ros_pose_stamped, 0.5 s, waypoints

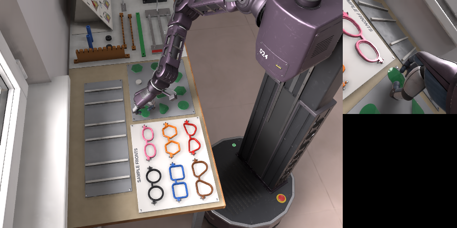R 411 -280 25, 2 -4 -100, 98 -18 3, 14, tips 15 20 90, 14 56 91, 6 37 58, -8 34 51, -18 34 46. Base. Camera 761 428 1119, -32 -48 -82, -83 55 1
pose: {position: {x: 0.4108, y: -0.2801, z: 0.0248}, orientation: {x: 0.768, y: 0.640, z: -0.005, w: 0.021}}
gripper: {position: 0.0141}
thumb: {thumb_x: 0.0145, thumb_y: 0.0196, thumb_z: 0.0903}
index: {index_x: 0.0144, index_y: 0.0558, index_z: 0.0912}
middle: {middle_x: 0.0056, middle_y: 0.0368, middle_z: 0.0575}
ring: {ring_x: -0.0079, ring_y: 0.0345, ring_z: 0.0514}
little: {little_x: -0.0178, little_y: 0.0338, little_z: 0.0464}
base: {forward: 0.0000, left: 0.0000, turn_left: 0.000}

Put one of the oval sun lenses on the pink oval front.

pose: {position: {x: 0.4418, y: -0.2115, z: 0.0184}, orientation: {x: 0.799, y: 0.600, z: -0.010, w: 0.032}}
gripper: {position: 0.0103}
thumb: {thumb_x: 0.0135, thumb_y: 0.0218, thumb_z: 0.0901}
index: {index_x: 0.0145, index_y: 0.0523, index_z: 0.0910}
middle: {middle_x: 0.0056, middle_y: 0.0368, middle_z: 0.0574}
ring: {ring_x: -0.0080, ring_y: 0.0346, ring_z: 0.0514}
little: {little_x: -0.0175, little_y: 0.0338, little_z: 0.0468}
